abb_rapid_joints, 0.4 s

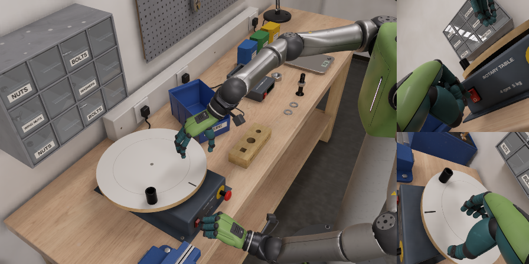R joints 90 -17 -88 46 60 -60 46, 647 248 188, 8 4 -100, 90 42 8, 72, tips 15 3 125, 21 90 126, 4 90 125, -12 91 122, -27 93 108. L joints 58 69 -102 84 -89 -53 172, 613 419 53, 86 -19 -47, -46 10 -88, 0, tips 21 -44 80, 18 -45 124, 6 -43 74, -10 -40 66, -22 -39 60. Camera 498 1039 973, 13 -74 -66, -99 -14 -4
T_ROB_R: MoveAbsJ [90.4,-17.1,-87.7,46.3,60.2,-60.0,45.9], vmax, fine, tool0;
T_ROB_R: g_MoveTo 71.8;
T_ROB_R: Set_thumb [14.8,3.3,124.5];
T_ROB_R: Set_index [21.0,90.1,125.8];
T_ROB_R: Set_middle [4.1,90.0,125.4];
T_ROB_R: Set_ring [-12.4,90.9,121.7];
T_ROB_R: Set_little [-27.3,92.6,107.8];
T_ROB_L: MoveAbsJ [57.8,69.0,-102.2,84.2,-89.4,-52.5,172.4], vmax, fine, tool0;
T_ROB_L: g_MoveTo 0.0;
T_ROB_L: Set_thumb [21.1,-43.6,80.4];
T_ROB_L: Set_index [17.9,-45.3,123.7];
T_ROB_L: Set_middle [5.9,-43.4,74.3];
T_ROB_L: Set_ring [-9.9,-39.9,66.3];
T_ROB_L: Set_little [-22.4,-38.6,60.0];

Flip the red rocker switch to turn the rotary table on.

T_ROB_R: Set_thumb [15.0,3.0,124.7];
T_ROB_R: Set_index [21.0,90.3,125.8];
T_ROB_R: Set_middle [4.0,90.2,125.4];
T_ROB_R: Set_ring [-12.5,90.5,121.7];
T_ROB_R: Set_little [-27.2,92.5,107.8];
T_ROB_L: MoveAbsJ [58.0,68.7,-101.8,84.1,-89.3,-52.0,172.3], vmax, fine, tool0;
T_ROB_L: Set_thumb [21.0,-43.7,80.1];
T_ROB_L: Set_index [17.4,-47.7,124.9];
T_ROB_L: Set_ring [-9.9,-39.9,66.6];
T_ROB_L: Set_little [-22.4,-38.6,59.9];
